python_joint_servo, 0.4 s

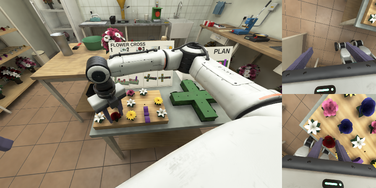R joints 89 19 -89 102 89 -91 66, 407 -28 25, 0 0 -100, 29 -96 0, 49. L joints 110 69 -83 119 -71 108 -126, 352 308 175, 0 0 -100, 0 -100 0, 128. Torso joints 358. Base. Head -26 46. Camera 142 -35 431, 62 -30 -73, -44 -90 0
right.servo_j([1.545, 0.333, -1.549, 1.779, 1.549, -1.586, 1.153])
right.gripper.move(0.049)
left.servo_j([1.920, 1.211, -1.450, 2.082, -1.231, 1.893, -2.207])
left.gripper.move(0.128)
torso.move(0.358)
base.move(0.000, 0.000, 0.000)
head.move(-0.452, 0.811)

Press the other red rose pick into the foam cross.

right.servo_j([1.632, 0.337, -1.500, 1.775, 1.645, -1.645, 1.151])
right.gripper.move(0.039)
left.servo_j([1.920, 1.210, -1.447, 2.081, -1.229, 1.896, -2.206])
torso.move(0.357)
head.move(-0.451, 0.811)
